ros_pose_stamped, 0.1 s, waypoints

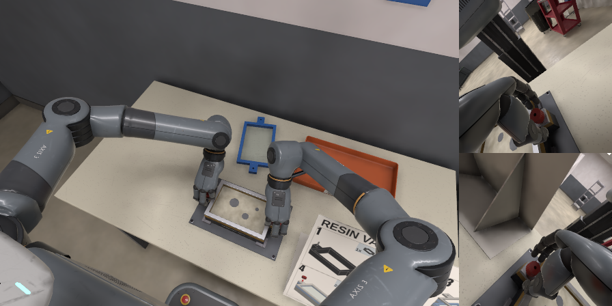R 441 -174 944, 0 0 -100, -97 -25 0, 47, tips 17 15 123, 26 78 124, 6 78 125, -13 40 66. L 447 66 944, 0 -2 -100, 100 8 0, 46, tips 16 -15 123, 26 -78 124, 6 -78 124, -13 -40 66. Base. Camera 156 -164 1699, 50 24 -83, 39 -92 -3
right_pose: {position: {x: 0.4413, y: -0.1744, z: 0.9437}, orientation: {x: 0.789, y: -0.614, z: 0.001, w: 0.001}}
right_gripper: {position: 0.0467}
right_thumb: {thumb_x: 0.0166, thumb_y: 0.0150, thumb_z: 0.1234}
right_index: {index_x: 0.0264, index_y: 0.0780, index_z: 0.1243}
right_middle: {middle_x: 0.0056, middle_y: 0.0784, middle_z: 0.1249}
right_ring: {ring_x: -0.0131, ring_y: 0.0401, ring_z: 0.0662}
left_pose: {position: {x: 0.4468, y: 0.0659, z: 0.9437}, orientation: {x: 0.679, y: 0.734, z: -0.006, w: 0.005}}
left_gripper: {position: 0.0464}
left_thumb: {thumb_x: 0.0164, thumb_y: -0.0149, thumb_z: 0.1233}
left_index: {index_x: 0.0263, index_y: -0.0776, index_z: 0.1245}
left_middle: {middle_x: 0.0056, middle_y: -0.0779, middle_z: 0.1243}
left_ring: {ring_x: -0.0131, ring_y: -0.0401, ring_z: 0.0663}
base: {forward: 0.0000, left: 0.0000, turn_left: 0.000}

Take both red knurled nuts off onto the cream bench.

right_pose: {position: {x: 0.4398, y: -0.1752, z: 0.9436}, orientation: {x: 0.629, y: -0.777, z: 0.000, w: 0.002}}
right_gripper: {position: 0.0468}
right_thumb: {thumb_x: 0.0173, thumb_y: 0.0148, thumb_z: 0.1233}
right_index: {index_x: 0.0267, index_y: 0.0780, index_z: 0.1243}
right_middle: {middle_x: 0.0056, middle_y: 0.0786, middle_z: 0.1253}
right_ring: {ring_x: -0.0134, ring_y: 0.0409, ring_z: 0.0654}
left_pose: {position: {x: 0.4463, y: 0.0662, z: 0.9441}, orientation: {x: 0.830, y: 0.558, z: -0.001, w: 0.001}}
left_gripper: {position: 0.0472}
left_thumb: {thumb_x: 0.0165, thumb_y: -0.0150, thumb_z: 0.1233}
left_index: {index_x: 0.0262, index_y: -0.0777, index_z: 0.1245}
left_middle: {middle_x: 0.0056, middle_y: -0.0780, middle_z: 0.1243}
left_ring: {ring_x: -0.0133, ring_y: -0.0401, ring_z: 0.0664}
base: {forward: 0.0000, left: 0.0000, turn_left: -0.001}
